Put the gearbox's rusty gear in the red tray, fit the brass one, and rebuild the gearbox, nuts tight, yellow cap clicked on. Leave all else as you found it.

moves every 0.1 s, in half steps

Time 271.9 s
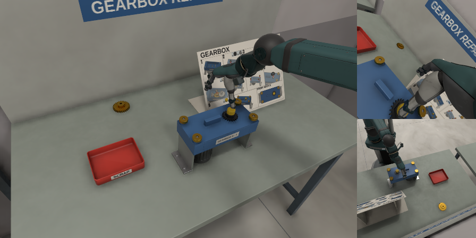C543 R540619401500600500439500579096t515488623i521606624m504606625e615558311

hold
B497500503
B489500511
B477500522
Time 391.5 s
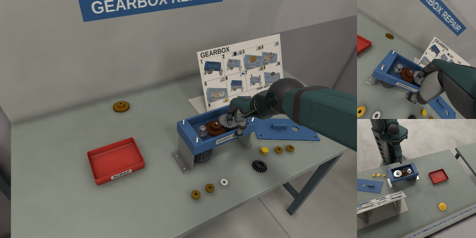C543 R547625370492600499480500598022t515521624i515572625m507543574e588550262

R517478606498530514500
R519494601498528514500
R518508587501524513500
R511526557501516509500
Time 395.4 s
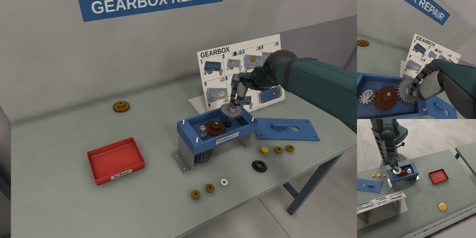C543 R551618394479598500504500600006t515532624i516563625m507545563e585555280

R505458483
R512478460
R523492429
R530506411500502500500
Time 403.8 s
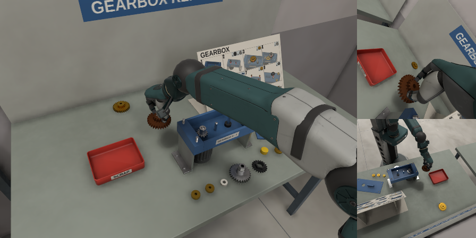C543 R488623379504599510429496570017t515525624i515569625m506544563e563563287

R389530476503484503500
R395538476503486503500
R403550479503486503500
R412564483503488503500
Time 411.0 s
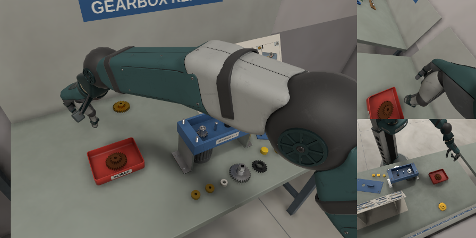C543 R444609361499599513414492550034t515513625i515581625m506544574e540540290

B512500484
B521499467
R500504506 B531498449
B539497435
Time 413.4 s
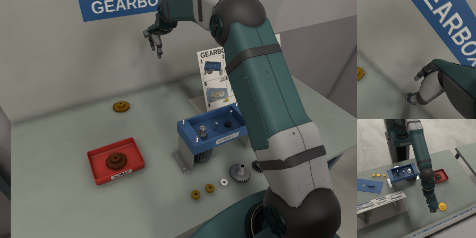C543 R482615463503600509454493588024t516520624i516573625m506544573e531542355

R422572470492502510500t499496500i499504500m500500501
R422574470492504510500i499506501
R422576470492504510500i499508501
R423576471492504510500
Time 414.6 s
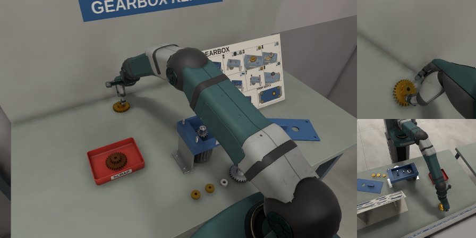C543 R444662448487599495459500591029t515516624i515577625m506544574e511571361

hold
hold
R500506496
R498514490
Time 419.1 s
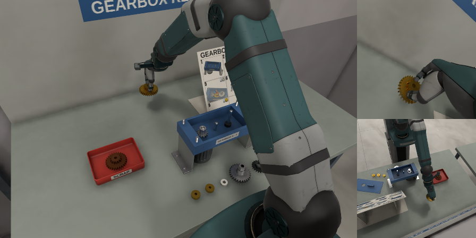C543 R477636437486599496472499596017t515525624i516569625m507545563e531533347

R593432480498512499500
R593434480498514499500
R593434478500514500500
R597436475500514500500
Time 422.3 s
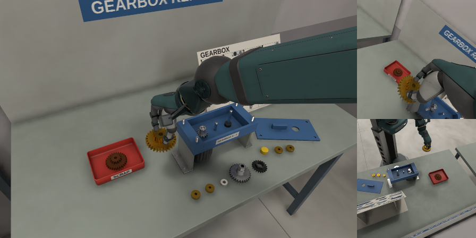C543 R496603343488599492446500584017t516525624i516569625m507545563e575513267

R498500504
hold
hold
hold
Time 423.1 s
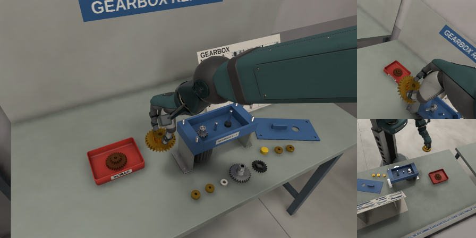C543 R496604343488599492446500584017t516525624i516569625m507545563e575513267

R500508500e501510498
R500520500e501524498
R501532498e503536499
R500542500e500542500
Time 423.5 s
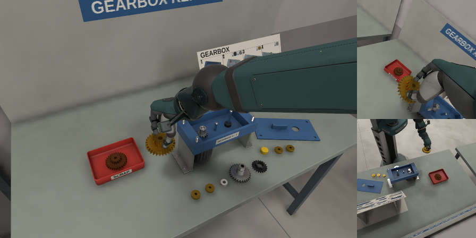C543 R496609343488599492446500584017t516525624i516569625m507545563e574517267

R502550501e499544502
R502548501e499544502
R500542500e500542500
R501538498e501542498
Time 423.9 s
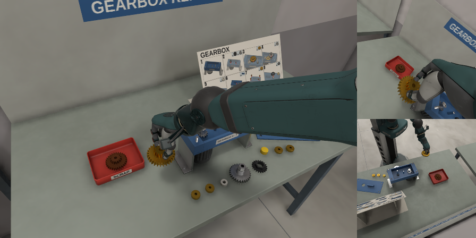C543 R496620343489599492446500584017t516525624i516569625m507545563e574527268

R501538498e501542498
R500538500e501542498
R500538500e500542500
R500540500e500542500
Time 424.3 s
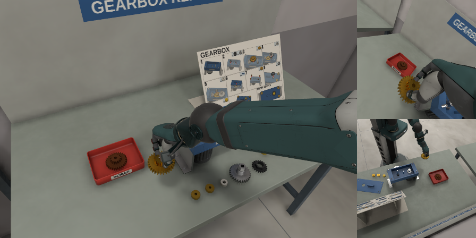C543 R496629343488599492446500584017t516525624i516569625m507545563e574536268

R500538500e501540498
R502536501e501540498
R502536501e501540498
R500538500e501540498
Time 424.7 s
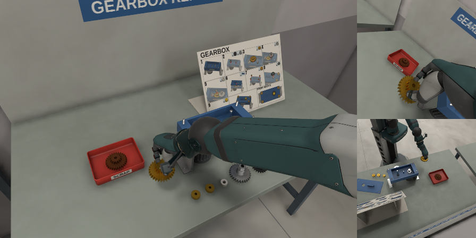C543 R496636343488599492446500584017t516525624i516569625m507545563e574545268

R500536500e501540498
R501526498e504538495
R501512498e504526495
hold
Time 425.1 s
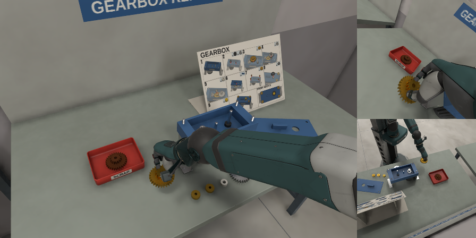C543 R496644343488599492446500584017t516525624i516569625m507545563e575553267

hold
hold
hold
R504478502
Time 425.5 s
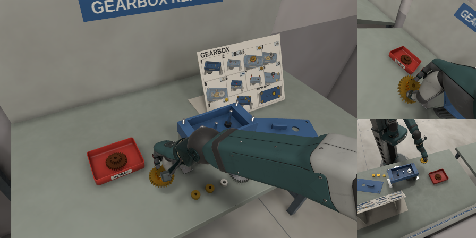C543 R496644343488599492446500584017t516525624i516569625m507545563e575553267

R507454505500502500500
R517426518500506500500
R528414531500508500500
R547422550500514500500
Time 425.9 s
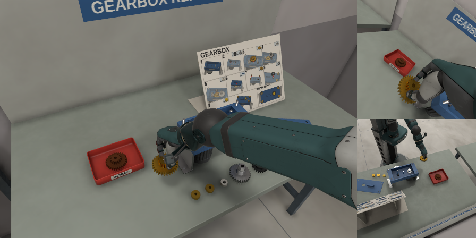C543 R498633346488599492448500586017t516525624i516569625m507545563e578552264

R562440565500518500500
R573462576500520500500
R576480579500522500500
R579492582500522500500
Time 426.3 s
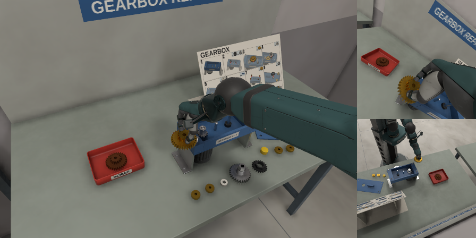C543 R513621362487599494463501593017t516525624i516569625m507545563e581552266

R580502583500522500500
R583506582500522500500
R581508581502520501500
R575516576503518499500
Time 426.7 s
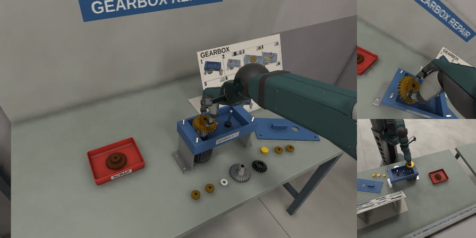C543 R529622379486599496478501598017t516525624i516569625m507545563e581554274

R566526566501516498500
R544532544500510500500
R522530520
R508518506
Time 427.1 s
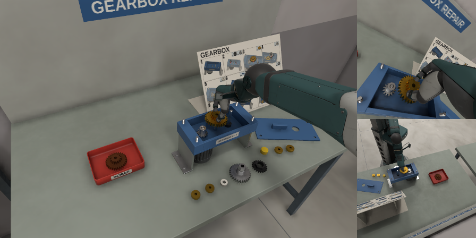C543 R538628389486599497486501599017t516525624i516569625m507545563e581556281

R504504502502500501500
hold
hold
hold
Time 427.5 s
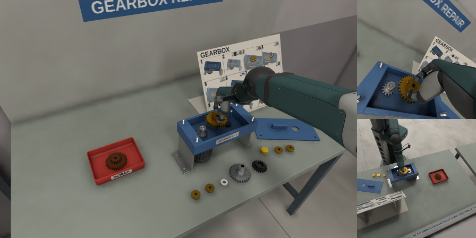C543 R539630389486599498486500599017t516525624i516569625m507545563e581556281

R503502499500500500500
R502504496
R502506496
R501504498
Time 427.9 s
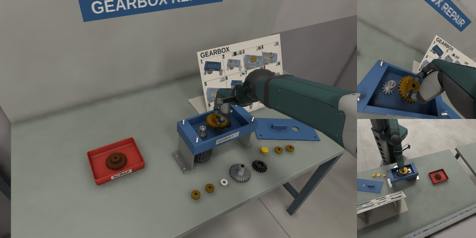C543 R539631388486599498486500599017t516525624i516569625m507545563e581556281

R500502500
R499502502
R498500499
R501500498
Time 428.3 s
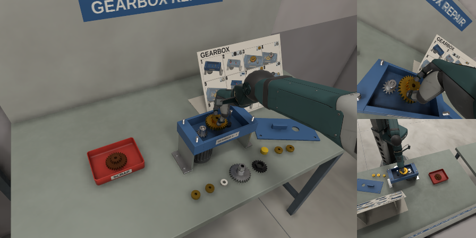C543 R539632389486599498486500599017t516525624i516569625m507545563e581556281

hold
R503498499
R503502499
R500506500
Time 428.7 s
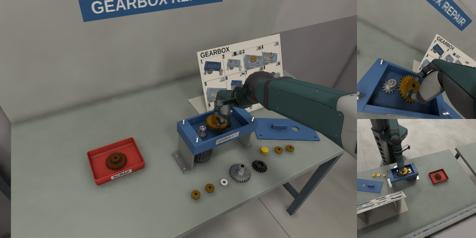C543 R539633389486599498486500599017t516525624i516569625m507545563e581556281

R498510499501496498500
R498510499500492494500
R498508499501490492500t501524492
R498508499501490492500
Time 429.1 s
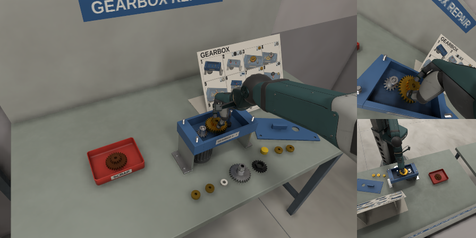C543 R539635389491600498480500598017t516525624i516569625m507545563e581557282

R499508497
R501508498501498498500
R501510498
R500510500
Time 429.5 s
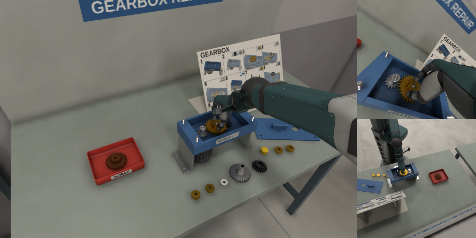C543 R539638388492600498478500598017t516525624i516569625m507545563e580557283

R500508500
R501508498
R501508498
R500506500
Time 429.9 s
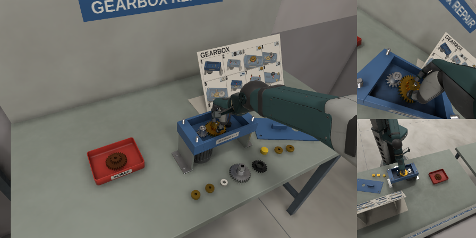C543 R539640388492600498478500598017t515525624i516569625m507545563e580558284

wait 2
R500502500t501512497i501487497
Rt500501500i500500501
Rt500498500i500502500
Rt500496500i500504500
Rt500492500i500507500m500499503
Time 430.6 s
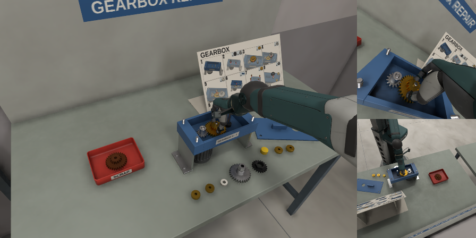C543 R539640388492600498478500598021t515523624i516572626m507545563e580558284

Rt500492500i500507500m500500506
Rt500496500i499507499m500500506
Rm500500506
R500490500i499501500m500499505
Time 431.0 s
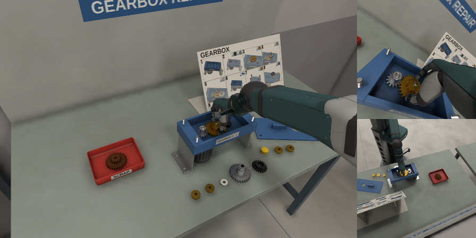C543 R539641388492600498478500598032t515516624i515580625m507544570e580558284

R501472498i500497500
R504458495m500500502
R511454489500502500500i500498500
R527464472498508504500
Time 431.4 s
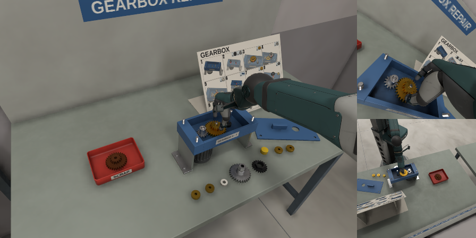C543 R540633387492600498479500598030t515516624i515578625m507544574e581556281

R547478448500514506500
R563494431499520508500t500505500i500496500
R569510422498522510500
R565534427499522508500i500496500
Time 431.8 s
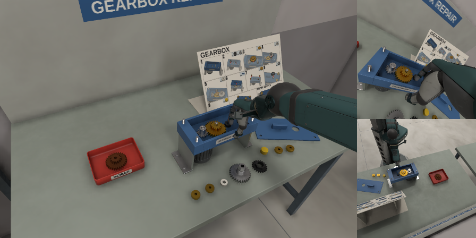C543 R552631374485599499492499600025t515519624i515575625m507544574e588551265

R556560439500518506500t500505499i500495499
R542580457498514504500t500501500i500498500
R529594473498510504500t500508499i501492499m500500499
R517590485t500499501i500501501m500500501
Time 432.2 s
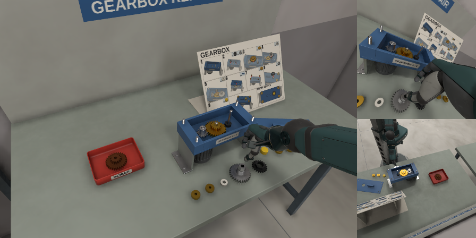C543 R560647364481598501503500600019t515523624i515570625m507544573e589550261

R509570495
R503542497
R503518499
hold
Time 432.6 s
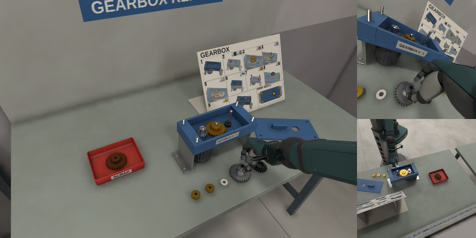C543 R561658363481598501504500600021t515522625i515572626m507544575e588551266

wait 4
R499500502
hold
hold
hold
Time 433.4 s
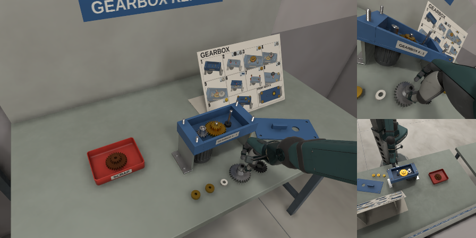C543 R561658363481598501504500600021t515522625i515572626m507544575e588551267

R500510500
R500520500
R500524500
R500522500
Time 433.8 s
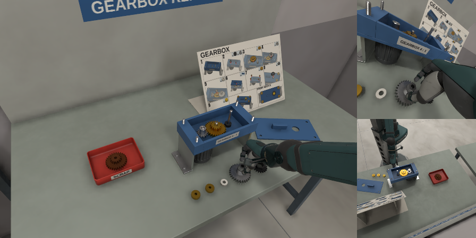C543 R561661363481598501504500600021t515522625i515572626m507544575e588552269

R500516500
R500508500
hold
hold
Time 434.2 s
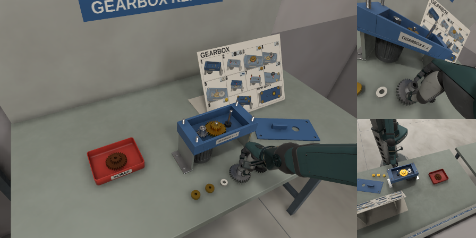C543 R561663363481598501504500600021t515522625i515572626m507544575e587552271

Rt500506500i500494500
hold
Rt500506500i500494500
Rt500506500i500494500
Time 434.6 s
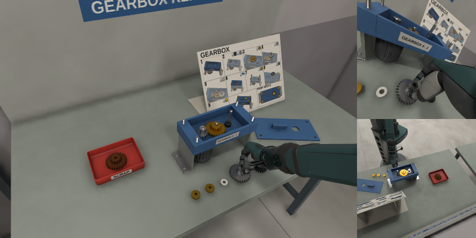C543 R561663363481598501504500600012t515528625i515566626m507544575e587552271

Rt500505500i500494500
Rt500505500i501493500
Rt500503499i501495499
Rt501510496i502489496m500500498
Rt502517494i503483493m500500497
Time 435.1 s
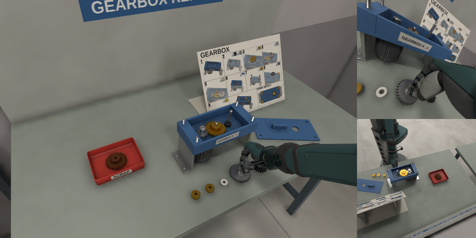C543 R561663363481598501504500600007t515531624i516562626m507544574e587552271

Rt502519494i503481493m500500497
Rm500500497
Rm500500497
Rm500500497
Rm500500497
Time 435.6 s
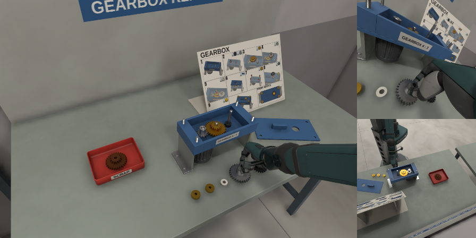C543 R561663363481598501504500600006t516532624i516562625m507544569e587552271

hold
R500498500m500500497
R500486500
R500468500m500500497
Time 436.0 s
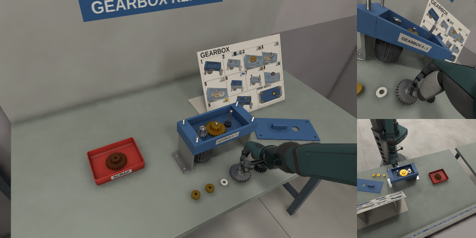C543 R561662363481598501504500600006t516531624i516562625m507544566e588552270

R499438502
R499414502m500501498
R498396506
R495392511
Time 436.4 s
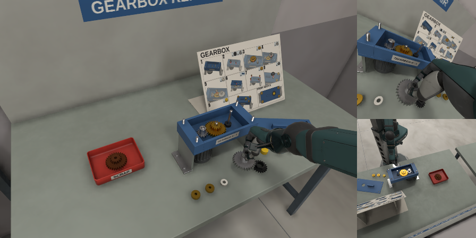C543 R561643364481598501504500600007t516531624i516562625m507545563e590550260

R493392523
R488394534
R485402548
R478414563500498500500
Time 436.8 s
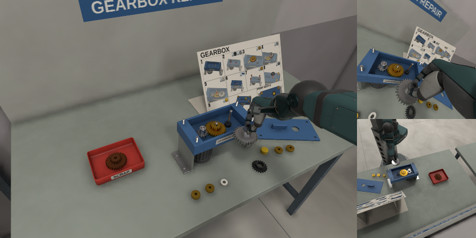C543 R558621372481598501503500600007t516531624i516562625m507545563e590550258

R472438579
R469460591500498500500
R470476587
R475488572502498501500
